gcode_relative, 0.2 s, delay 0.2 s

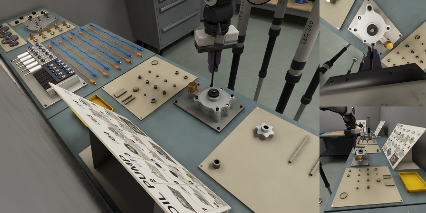R 540 114 128, 2 1 -100, 91 -41 2, 4. Base. Camera 923 521 527, -28 -65 -71, -85 51 -13

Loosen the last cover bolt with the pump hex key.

G91 G1 X-0.2 Y0.3 Z0.0 A0.0 B0.0 C3.4 S0.0
